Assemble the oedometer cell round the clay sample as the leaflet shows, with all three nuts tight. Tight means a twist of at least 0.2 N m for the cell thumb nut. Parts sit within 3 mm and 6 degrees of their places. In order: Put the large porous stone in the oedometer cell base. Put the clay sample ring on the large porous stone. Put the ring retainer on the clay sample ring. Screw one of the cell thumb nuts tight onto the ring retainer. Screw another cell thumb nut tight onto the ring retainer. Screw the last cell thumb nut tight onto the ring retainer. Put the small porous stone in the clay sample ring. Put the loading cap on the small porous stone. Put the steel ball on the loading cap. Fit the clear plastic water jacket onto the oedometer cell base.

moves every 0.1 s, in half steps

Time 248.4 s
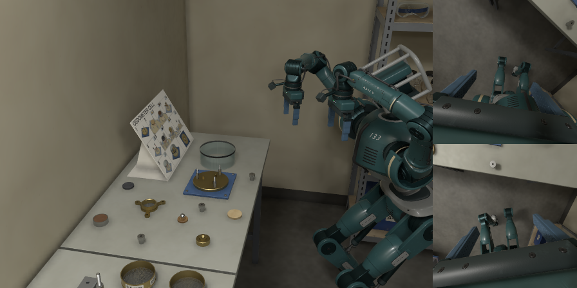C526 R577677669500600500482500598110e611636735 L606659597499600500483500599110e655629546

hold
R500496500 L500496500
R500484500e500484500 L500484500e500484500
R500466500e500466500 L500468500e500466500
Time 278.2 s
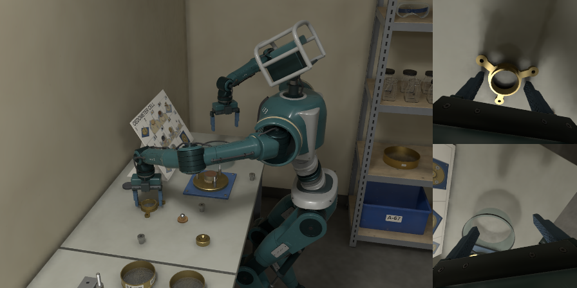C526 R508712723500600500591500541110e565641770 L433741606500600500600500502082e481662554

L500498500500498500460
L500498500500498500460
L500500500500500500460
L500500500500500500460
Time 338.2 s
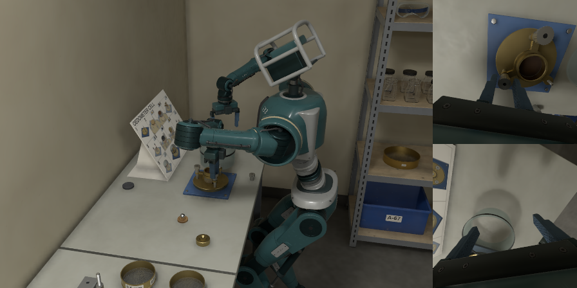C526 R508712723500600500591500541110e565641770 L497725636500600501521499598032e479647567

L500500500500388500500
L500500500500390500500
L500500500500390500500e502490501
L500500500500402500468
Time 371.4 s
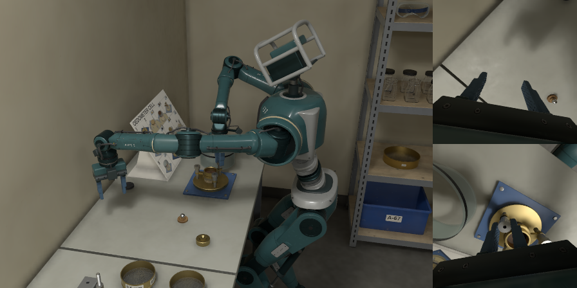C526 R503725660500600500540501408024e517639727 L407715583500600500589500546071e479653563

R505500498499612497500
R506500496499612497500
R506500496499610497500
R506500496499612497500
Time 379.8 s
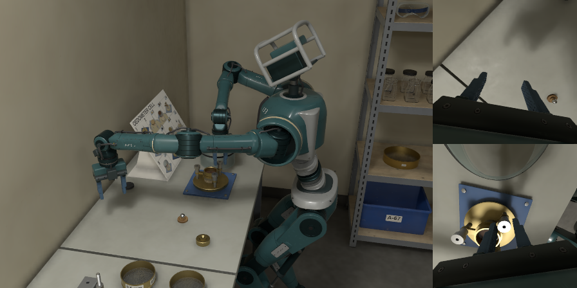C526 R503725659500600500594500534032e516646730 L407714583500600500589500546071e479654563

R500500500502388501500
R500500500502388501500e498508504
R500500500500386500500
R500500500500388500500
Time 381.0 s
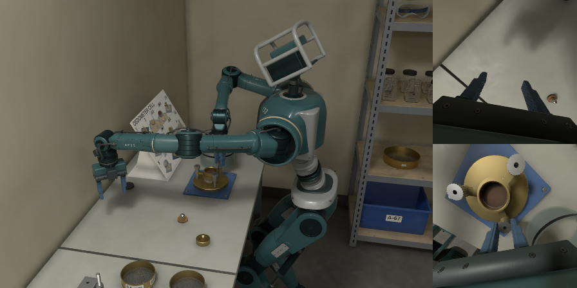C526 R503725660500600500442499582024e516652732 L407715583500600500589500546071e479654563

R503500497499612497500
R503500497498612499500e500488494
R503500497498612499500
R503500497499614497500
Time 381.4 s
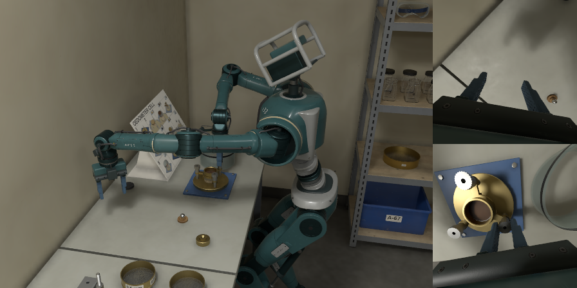C526 R503725660499600501521500598024e516649731 L407715583500600500589500546071e479654563

R503500497499614497500
R502500496498612499500e501482492
R502500496498612499500
R502500496498612499500
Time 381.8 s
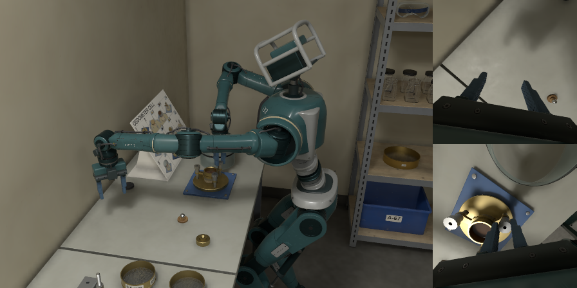C526 R503725660500600501587500550024e516646730 L407714583500600500589500546071e479654563

R502500496498612499500
R503500497498614499500
R503500497498614499500e503482493
R503500497499612497500
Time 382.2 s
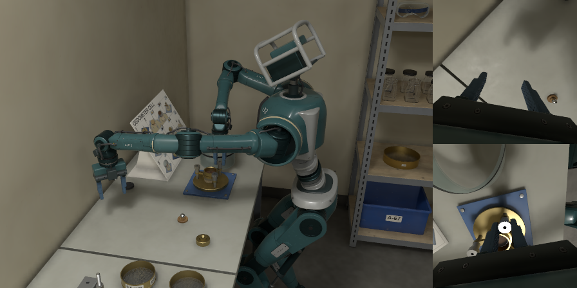C526 R503725660499600501595501469024e516644729 L407715583500600500589500546071e479654563

R503500497499612497500
R503500497499612497500e502482490
R503500497498614499500
R503500497498614499500
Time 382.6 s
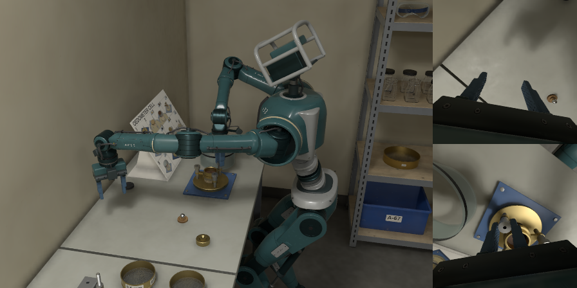C526 R503725660499600501541501409024e517640727 L407714583500600500589500546071e479654563

R503500497499612497500
R504500495499612497500e503478486
R504500495499612497500
R504500495498614499500
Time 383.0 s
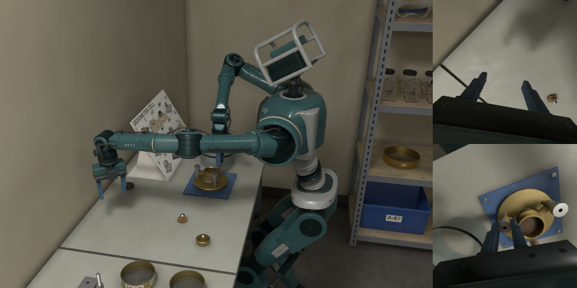C526 R503726660500600501460501408024e518636725 L407715583500600500589500546071e479654563

R504500495498612499500
R504500495499612497500e507472483
R504500495499606497500
R504500495498566499500
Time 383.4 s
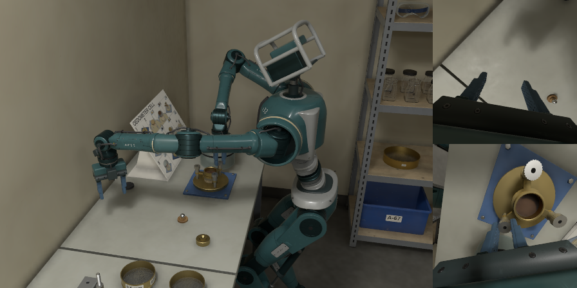C526 R503726660500600501406500466024e519630721 L407715583500600500589500546071e479654563

R504500495498526499500
hold
hold
R504500495498454499510
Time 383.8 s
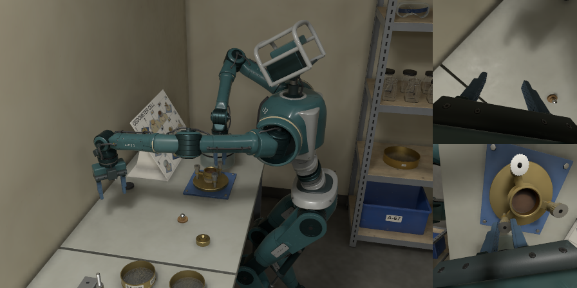C526 R503726660499600501403500477024e519629721 L407715583500600500589500546071e479654563

R504500495498408499508
R500500500500390500500
R498500499499388502500
R500500500499388502500
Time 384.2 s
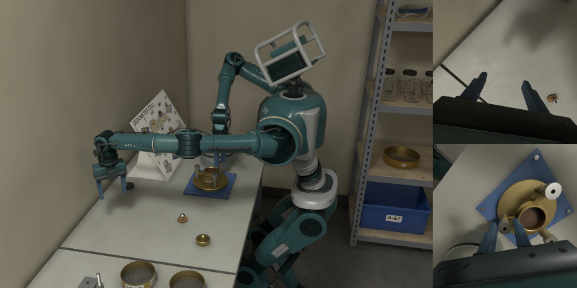C526 R503726659500600500444500417032e518635724 L407715583500600500589500546071e479654563

R500500500500390500500
R500500500500390500500
R497500501499390502500e498514510
R500502500499390502500
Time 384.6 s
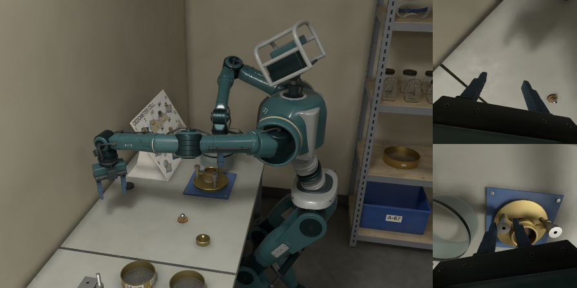C526 R503726659500600500524500403032e517640727 L407715583500600500589500546071e479654563

R500500500499390502500
R500500500499388502500
R500500500500390500500
R500500500502390501500
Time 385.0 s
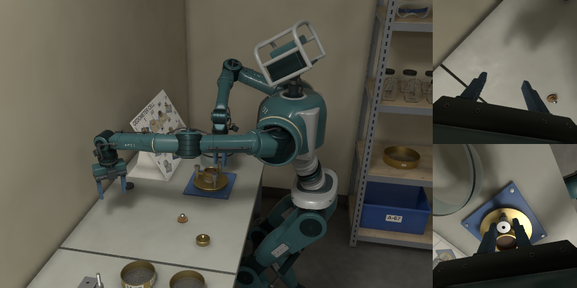C526 R503726659500600500587500451032e516644729 L407715583500600500589500546071e479654563

R500500500501388503500
R500500500499388502500e500510506
R500502500500390500500
R500500500500390500500
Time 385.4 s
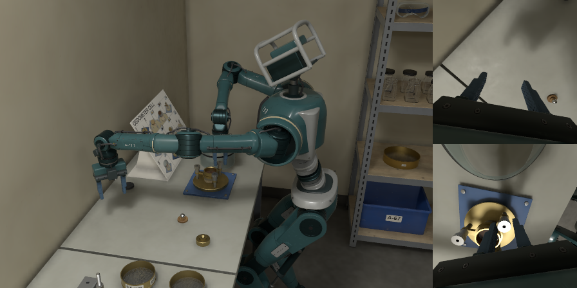C526 R503726659500600500595500531032e516647730 L407714583500600500589500546071e479654563

R500500500500390500500
R500500500499390502500
R499500502499390502500e500506500
R500500500502388501500
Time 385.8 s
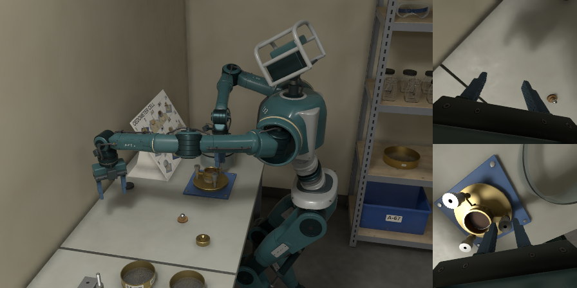C526 R503726659500600500541500591032e516649731 L407715583500600500589500546071e479654563

R500500500502390501500
R500500500500390500500
R500500500500390500500
R500500500499388502500
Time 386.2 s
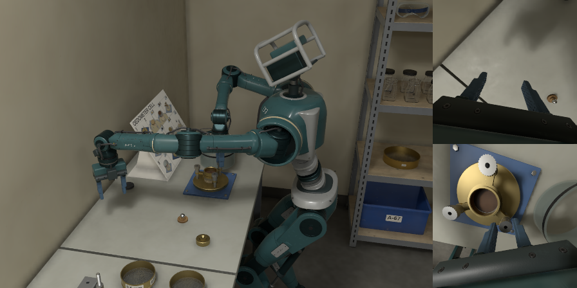C526 R503726659500600500461500592032e515652732 L407714583500600500589500546071e479654563

R500500500499404502468
R500500500500480500500e500496496
R500500500501560498500
R503500497501600498500
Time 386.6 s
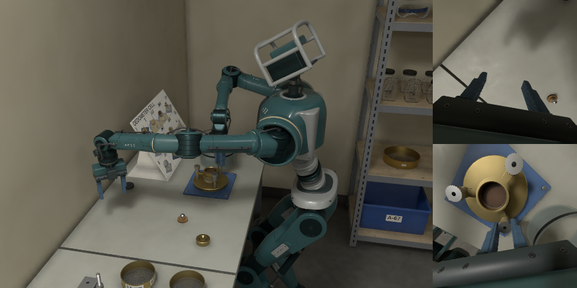C526 R503726660500600500444500583024e516652732 L407715583500600500589500546071e479654563

R503500497500608500500
R503500497498610499500e502484496
R503500497498610499500
R503500497498610499500
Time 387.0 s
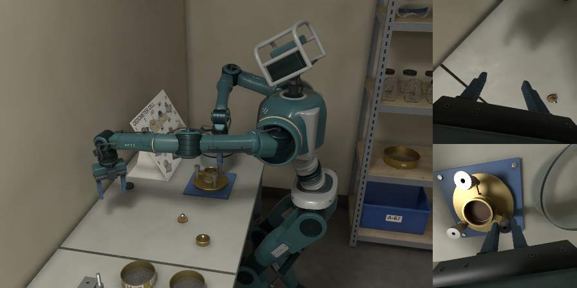C526 R503726660499600501521499598024e516649731 L407714583500600500589500546071e479654563

R503500497499610497500
R503500497498610499500
R503500497498608499500e502488496
R502500496498610499500
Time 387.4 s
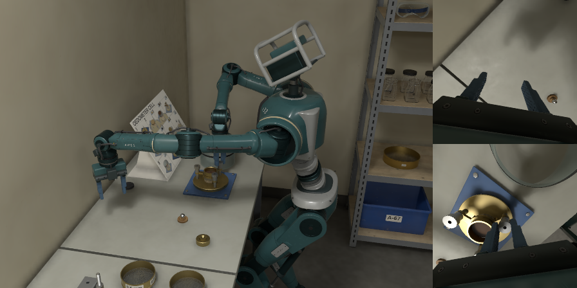C526 R503726660500600501584500554024e516648730 L407715583500600500589500546071e479654563

R502500496498610499500e501484492
R502500496498608499500
R502500496498610499500
R502500496498610499500e502484494
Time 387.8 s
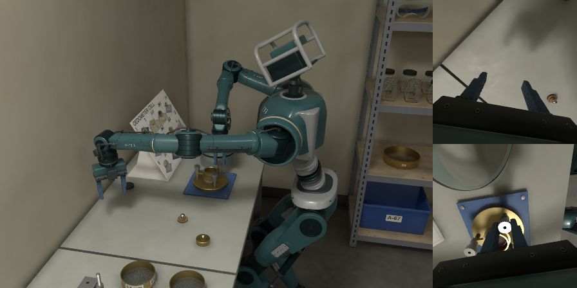C526 R503726660500600501597501477024e516645729 L407715583500600500589500546071e479654563

R502500496498610499500
R502500496498610499500
R502500496498608499500e503482493
R502500496498610499500
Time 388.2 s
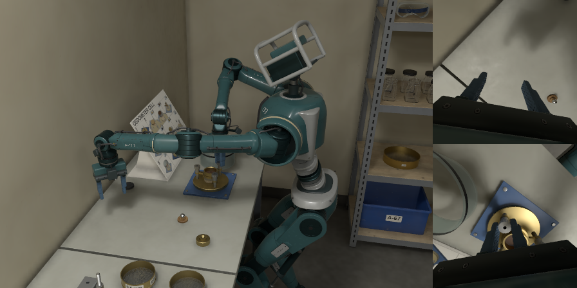C526 R503726660499600501551501414024e517641728 L407715583500600500589500546071e479654563

R502500496498610499500
R502500496496608498500e504480491
R502500494496608498500
R504500495498610499500
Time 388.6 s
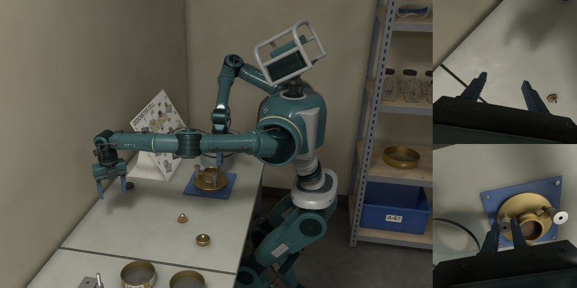C526 R503726660499600501474501403024e517637726 L407714583500600500589500546071e479653563

R504500495499610497500
R504500495499610497500
R504500495498604499500e507476483
R501500498498566499500
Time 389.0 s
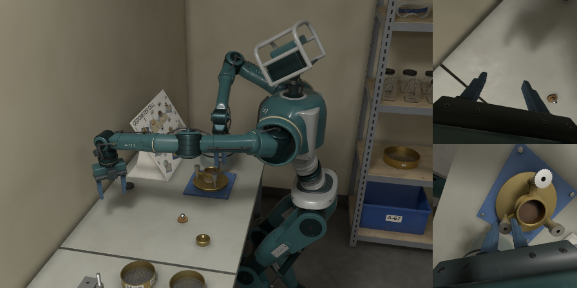C526 R503726659500600500413500450025e518633722 L407715583500600500589500546071e479654563

R499500502498524499500
hold
hold
R501500503502520501500
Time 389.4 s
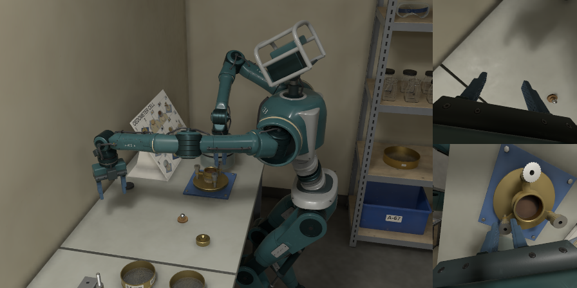C526 R503726659500600499408500460024e518632723 L407715583500600500589500546071e479654563

R501500503502534501500
R502500501501526498500
hold
R502500501500504500500
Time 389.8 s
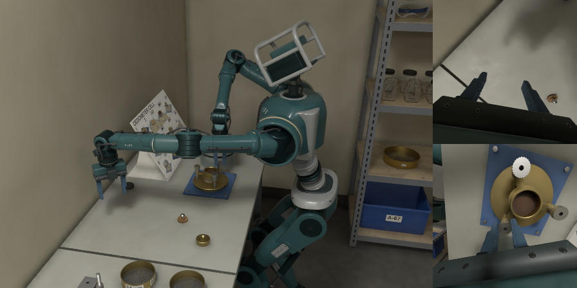C526 R503726659500600500403500475024e519631722 L407715583500600500589500546071e479654563

hold
hold
R502500501500502500513
hold
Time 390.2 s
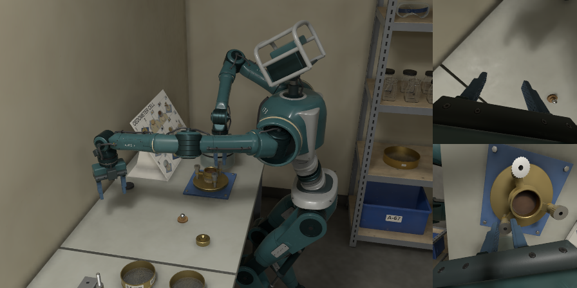C526 R503726659500600500403500476025e519631722 L407715583500600500589500546071e479654563

hold
hold
hold
hold
R500476500500488500500 L499500523506500502500
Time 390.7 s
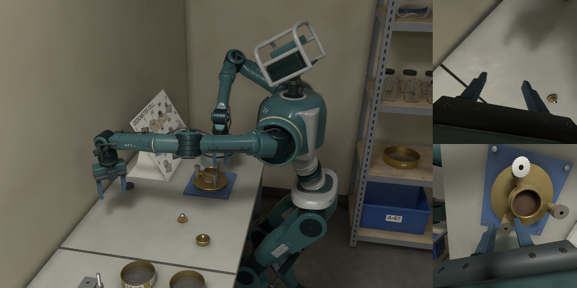C526 R503726659500600500403500476037e519631722 L407715583500600500589500546071e479654563

R501454507500470500493 L498500553509500506500
R510450530500440500500 L497502583514500508500e497494512
R516460556500414500500 L497502604518500509500
R520476573501400503500 L495500613520500510500
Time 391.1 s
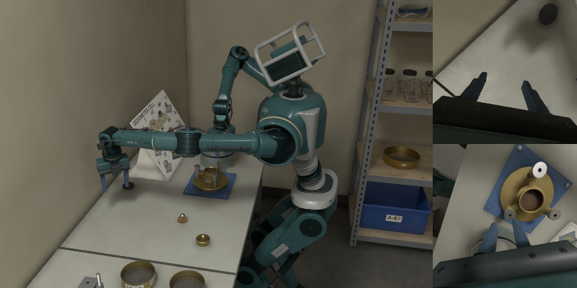C526 R505716666500600500421500439030e524629731 L406715599495599510589500546071e478653566

R524488579501398503500 L497500613520500510500
R526492580502398501500 L498502611516500509500e490502535
R525494581500398500500 L498502611510500506500e488500551
R525494581500398500500 L497502609506500502500e484506571
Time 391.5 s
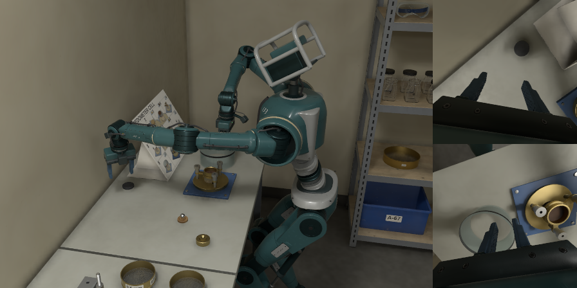C526 R511714683500600500485499401030e535634750 L406715624489597521589500546071e476654574

R525494581502398501500 L498508607e489512580
R523494581502398501500 L499532592502500501500e491520576
R523492581502398501500 L499558573
R525492581502398501500 L499578540
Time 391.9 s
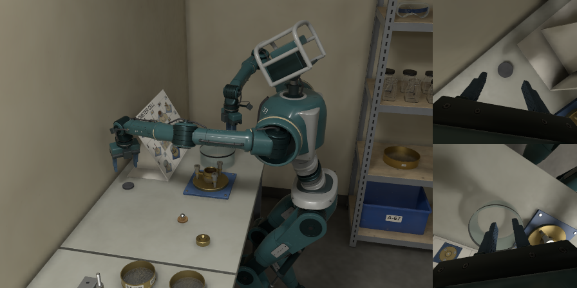C526 R516712700500600499557500418030e552641765 L406722643489597522589500546071e473659590

R525492581502396501500e590530545 L500582515
R523494581502398501500 L500560500
R524496579502400501500 L499534497
R524502574502414501500 L498512499
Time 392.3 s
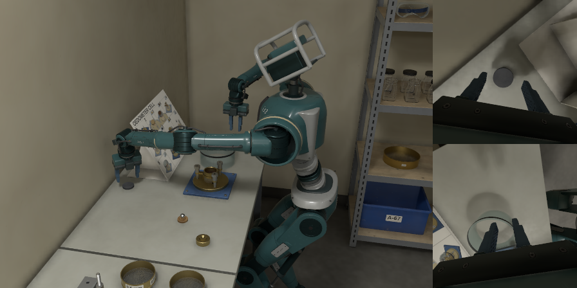C526 R521711718499600499598500479030e573649774 L405735645489597522589500546071e473666593

R520510567503432499500
R511518541503462499500 L501500498
R505520515
hold
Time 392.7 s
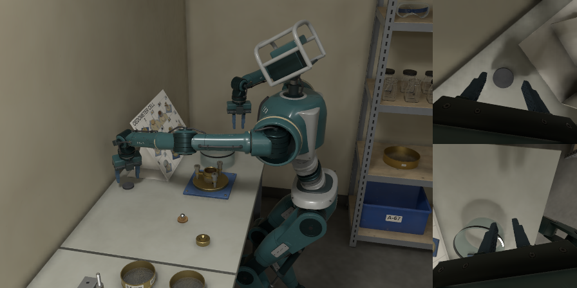C526 R525714727500600500599500511030e583655776 L405735645489597522589500546071e473666593

R499504497500498500500 L500500500
hold
R500500500
L500502500
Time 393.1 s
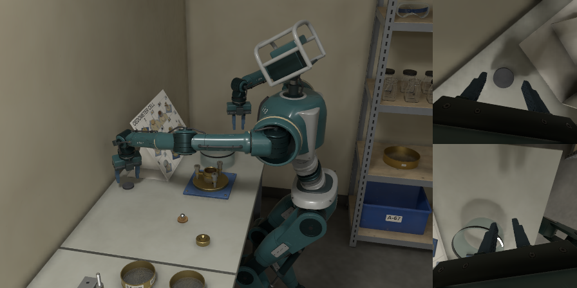C526 R524715727500600500599500512030e582655776 L405735645489597522589500546071e473666593

L499516502
L497532503
L497536501
L499528502
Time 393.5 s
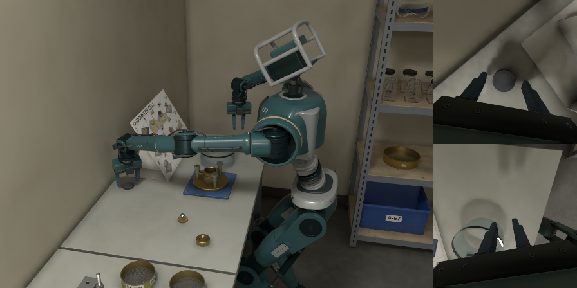C526 R524715727500600500599500512030e583655776 L405740645489597522589500546071e474670595

L500516500
hold
hold
L500500500500500500460
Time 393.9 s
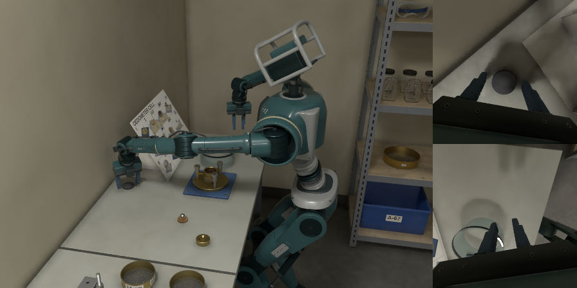C526 R525714727500600500599500512030e583655776 L405743645489597522589500546071e474671596

L500500500500500500460
L500500500500500500460
L500500500500500500460
L500500500500500500460
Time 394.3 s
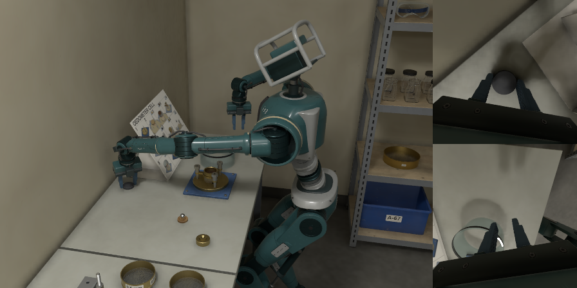C526 R525714727500600500599500512030e583655776 L405742646489597522589500546048e474671596

L500500500500500500490
L500500500500500500490
L500500500500500500490
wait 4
L500478500
L500452500500502500500
L500420500
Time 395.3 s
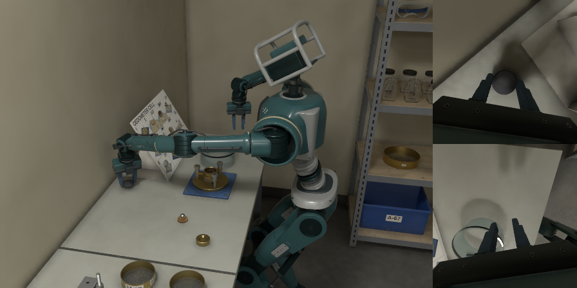C526 R524715727500600500599500512030e583655776 L405738645489597522589500545047e473669594

L503400499500504500500e501438481
L516396492500504500500
L537408483500504500500
L565446479501504498500
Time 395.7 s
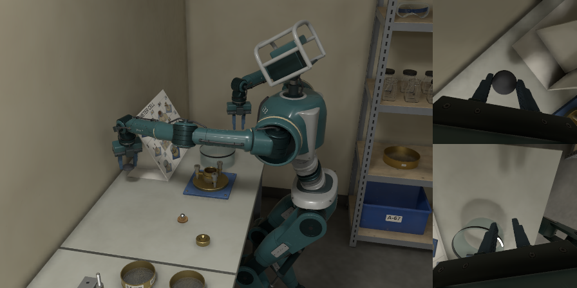C526 R525715727500600500599500512030e583655776 L409717644489597522590501543047e474655586

L589482482501504498500e517458416
L605500491499504497500e522462425
L613500503499504497500e522468440
L615500510501506498500e519476454
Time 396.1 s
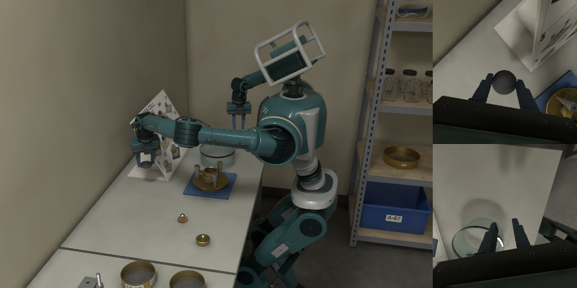C526 R525714727500600500599500512030e583655776 L430714642490597523592501540047e478647569

L615502514e518476466
L614502518501504498500e515476478
L615502519499504497500
L614500518498504499500
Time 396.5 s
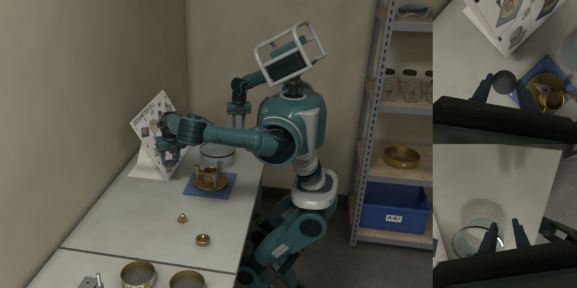C526 R525714727500600500599500511030e583655776 L455714645491597523593500537047e482641563

L614500518500504500500
L614500518501506498500e505476509
L612500517e503472519
L604506516501504498500e499478528
